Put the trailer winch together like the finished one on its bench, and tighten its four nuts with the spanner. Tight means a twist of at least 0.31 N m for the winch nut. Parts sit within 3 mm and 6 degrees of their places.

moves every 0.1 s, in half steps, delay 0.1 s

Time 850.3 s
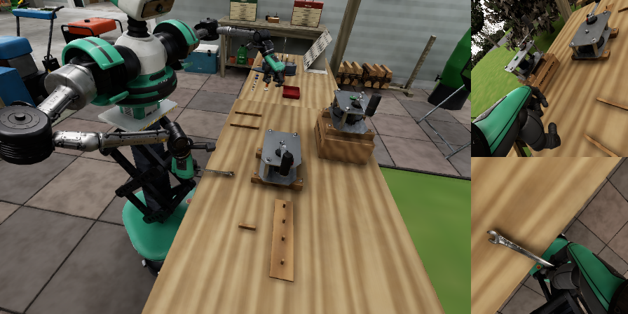C538 R465648414516556581490583445000t516552621i526548625m505544620r490543556l478542551e388575350 L545608517500600500428500570021t517478607i517428608m506456574r490460566l478461559e466566591

R498502500521500496500t502514493i494489495
R498502500517500497500t502514492
R500500502511500498500t502515492i494488495m500496499
R500500500506500499500i496485493m500498500
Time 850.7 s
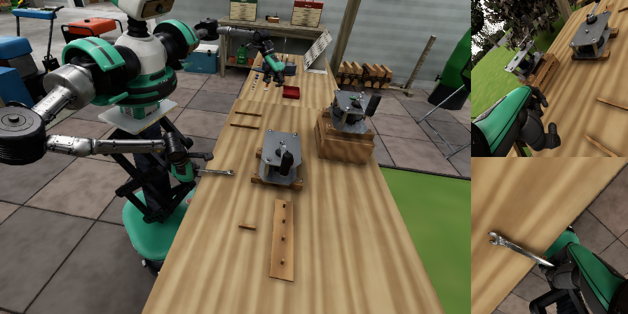C538 R465648414518543589492590458000t515553620i523549625m505542619r490543556l478542551e385576350 L545608517500600500428500570021t517478607i517428608m506456574r490460566l478461559e466566591

R500500500t504515492
hold
Ri495489495
hold
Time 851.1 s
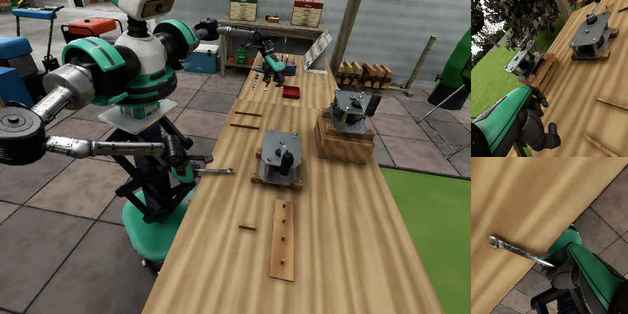C538 R466648414518540590492591460000t515553620i524547624m505542619r490543556l478542551e385576350 L545608517500600501428500570021t517478607i517428608m506456574r490460566l478461559e466566591

Rt503511494i496491496
Rt501504498i499496498m500499500
R500500500t500499500i501498499m500501500
R500502500498500500500t500498500i501500499
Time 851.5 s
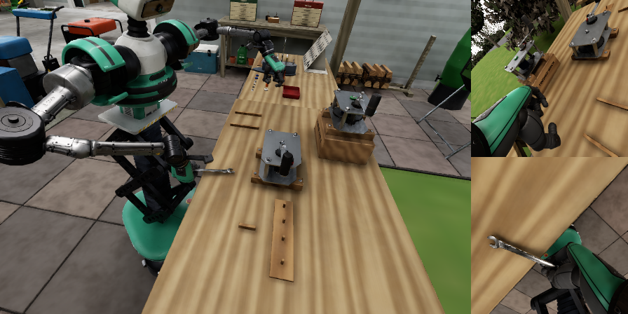C538 R466648414518541590492591460000t515553620i524548625m505541619r490543556l478542551e385576350 L545608517500600501428500570021t517478607i517428608m506456574r490460566l478461559e466566591

Rt500497501i500501500m500503501r500499501l500499501
R500504500496500499500t500489503i501508501m500510504r500498504l501498503
R500504500494500501500i500507500r500499504l500499502
R500504502491500502500t499481505i499513500m500517506r500499503l501497503
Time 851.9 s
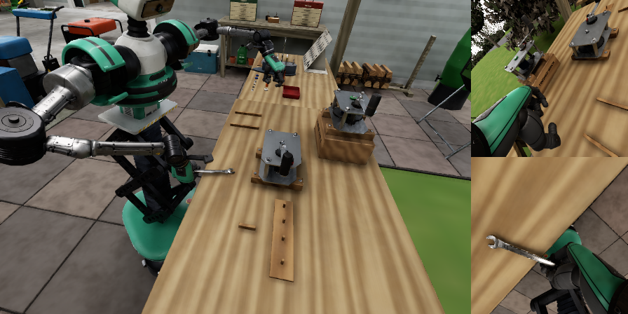C538 R466648414518542589492591459000t516553619i525551625m505543619r490542557l478541552e385576350 L544608517500600501428500570021t517478607i517428608m506456574r490460566l478461559e466566591

R500504502491500502500t499484505i499509500m500512506r500500502l501498503e513492498
R500504500489500502500t498480504i499509500m500517505r500500502l501498503
R502502498490500500500t499492501i499501501m502508502r500500502
R500502500491500502500t500490501i499505501m501510501r500500502l500500502
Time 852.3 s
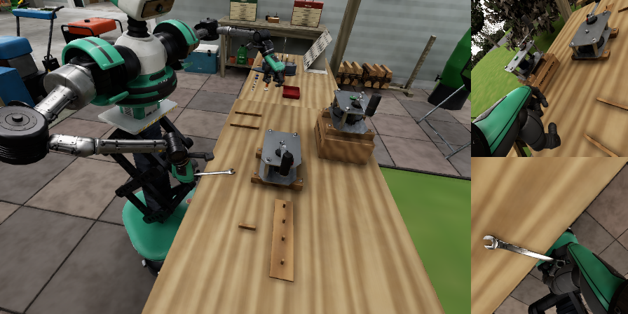C538 R466650414517549586491587452012t515534624i524563625m505560625r490541561l479538556e387575350 L545608517500600501428500570021t517478607i517428608m506456574r490460566l478461559e466566591

R500502502494500501500t500495500i500501500m501504500r500500502
R500500502496500501500t500491500i500507500m500507500r500500502
R500500500496500501500t500488500i500511500m500511500r500500502l500500501
R500500498496500501500t500484500i500515500m500515500l500500501
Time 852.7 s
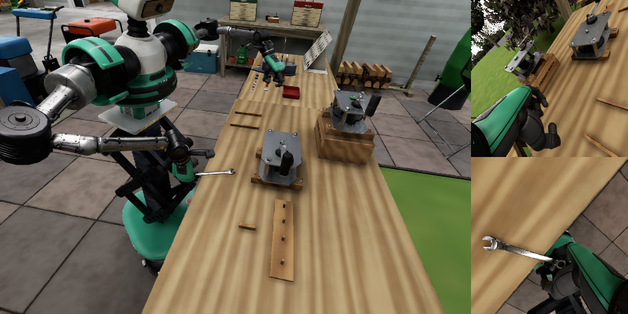C538 R466650414517552584490585449028t515525624i524568625m506569625r490541564l479538558e389575350 L544608517500600501428500570021t517478607i517428608m506456574r490460566l478461559e466566591

R500500498494500501500t500489500i500511500r500499501
R500498498487500502500r500499501l500501501
R502498498483500503500
R502500498477500506500
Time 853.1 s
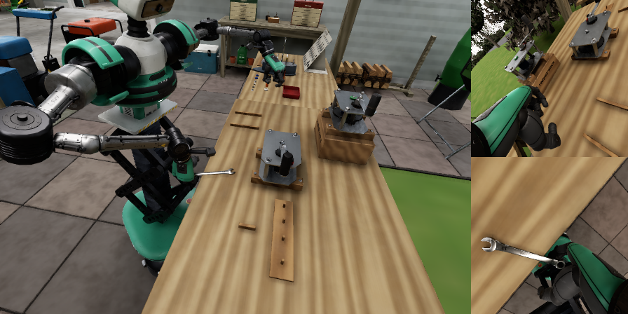C538 R466650414516556581489583445054t515512624i524581625m506582625r490540565l479539559e390575350 L544608517500600501428500570021t517478607i517428608m506456574r490460566l478461559e466566591

R502500498472500507500
R503498496468500506500
R503498496466500506500
R503496496466500506500
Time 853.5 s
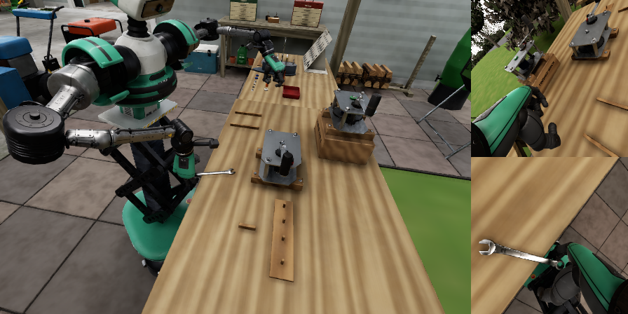C538 R466651413513571569486570430055t515512624i524582625m506582625r490540566l479539559e397574350 L545608517500600501428500570021t517478607i517428608m506456574r490460566l478461559e466566591

R502496498466500506500
R500496498468500506500
R500496498468500506500
R500494498466500506500
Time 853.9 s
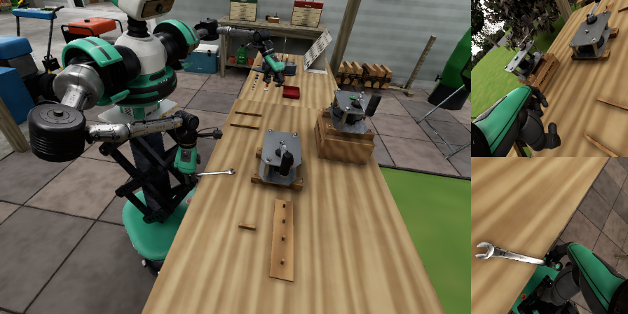C538 R466651411510587548483549414055t515512624i524582625m506582625r490540566l479539559e410573352 L545608517500600501428500570021t517478607i517428608m506456574r490460566l478461559e466566591

R502494498466500506500
R502494500468500508500e566490526
R502494500468500508500
R502494500466500506500
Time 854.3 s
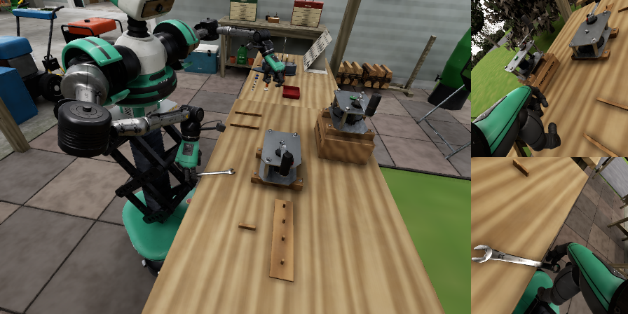C538 R466650410506595529482530406055t515512624i524582625m506582625r490540566l479539559e420573356 L544608517500600501428499570021t517478607i517428608m506456574r490460566l478461559e466566591

R500496502468500506500
R500496502475500505500
R500498500479500504500
R500498500485500503500
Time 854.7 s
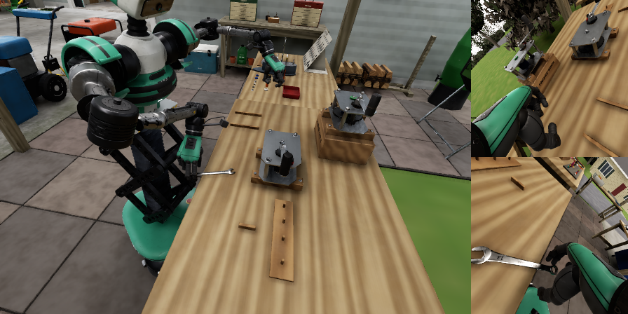C538 R467649409502600508481508402055t515512624i524582625m506582625r490540566l479539559e432572362 L545608517500600501428499570021t517478607i517428608m506456574r490460566l478461559e466565591

R500498500489500502500
hold
hold
Rt500501500
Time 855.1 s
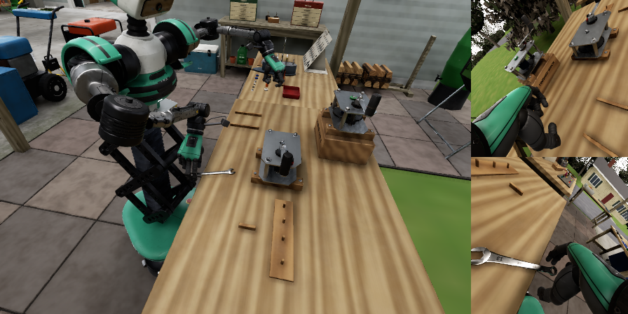C538 R467649409500600500481500402055t515512624i524582625m506582625r490540566l479539559e435573365 L545608517500600501428500570021t517478607i517428608m506456574r490460566l478461559e466565591

R500500500500498500500i500499500m500499500
R500500500500496500500t500503500i500497500m500497500
R500500498500492500500t500504500i500498500m500499500
R499500494500488500500t501512499i499495499m500495499r500500498l500500498
R499500492500484500500t500504500i500495500m500496500r500500501l501500500
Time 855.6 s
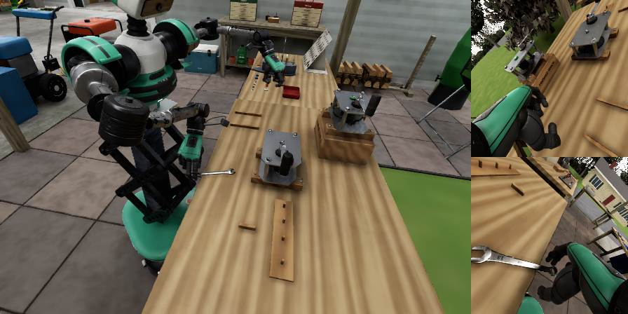C538 R467649409500600500485500401049t515515624i524579625m506580625r490540566l479539559e435572364 L545608517500600500428500570021t517478607i517428608m506456574r490460566l478461559e466565591

R499500492500482500500t500503500i500493500m500493500r500500501l500500501e491486492
R501498494500480500500t500502501m500496501
R501498494500480500500i500495500m500494500
R503500496500484500500t500503500i500495500m500495500
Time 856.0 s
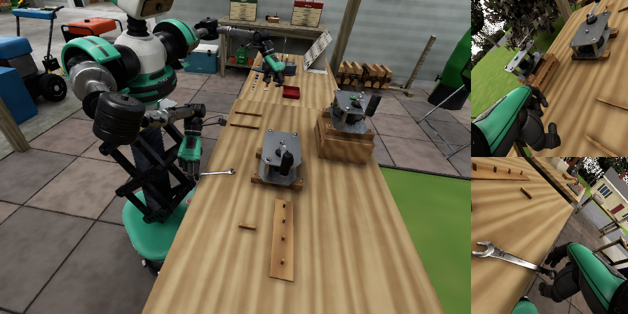C538 R467649407500600500496500400037t515521624i524572625m506574625r490540566l479539560e434570363 L544608517500600501428500570021t517478607i517428608m506456574r490460566l478461559e466565591

R503500496500488500500t500504500i500495500m500495500
R502500498500492500500t500505500i500496500m500495500
R502500498500494500500
R500500500t500504499i500497499m500498499l500500499
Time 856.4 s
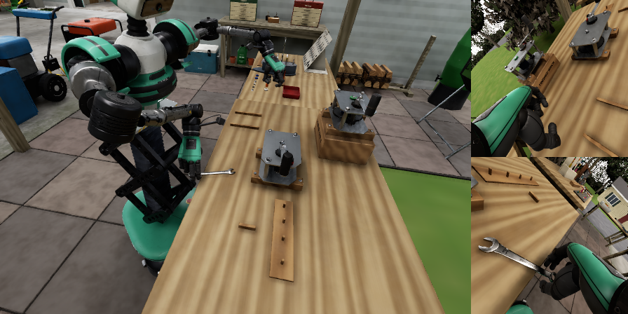C538 R467649407500600500506500400025t515526625i523566625m506567625r490540566l478539560e432569362 L544608517500600500428500570021t517478607i517428608m506456574r490460566l478461559e466565591

Rt501513497i499493499m500494498r500500497l500500498
Rt501520494i499490498m500491497l501500497
Rt501516495r500500497
Rt499491502i501506501m500504502r500500502l500500502
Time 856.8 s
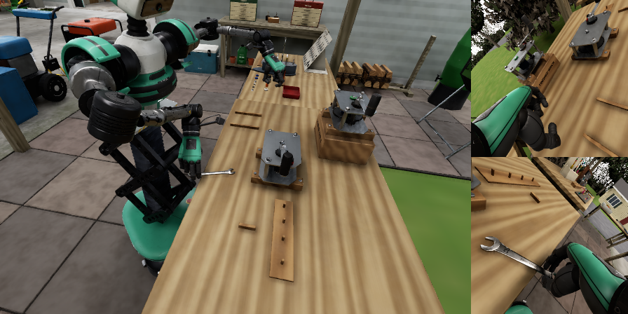C538 R467649407500600500507500400009t516537622i523560624m506562624r490540564l479539557e432569362 L545608517500600500428500570021t517478607i517428608m506456574r490460566l478461559e466565591

Rt499489503i501507501m500505502r500500502l500500502
Rt499497501i500501500m500501500r500500502l500500502
Rt501515496i499491498m500492497r500500499l500500499
R500500500t503528490i498485496m499486495r500500497l500500497
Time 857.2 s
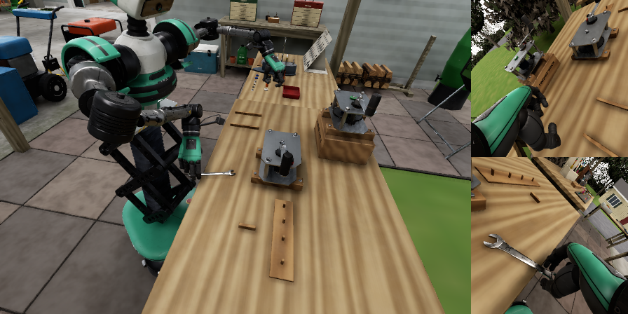C538 R467649407500600500507500400021t515529624i524565625m506565625r490540565l479539559e432569362 L544608517500600501428500570021t517478607i517428608m506456574r490460566l478461559e466565591

Rt503526489i498486496m499487495l501500497
Rt503524489i498487495m499487494r500500497l501501497
Rt503524489i498487495r500500497
Rl500500498
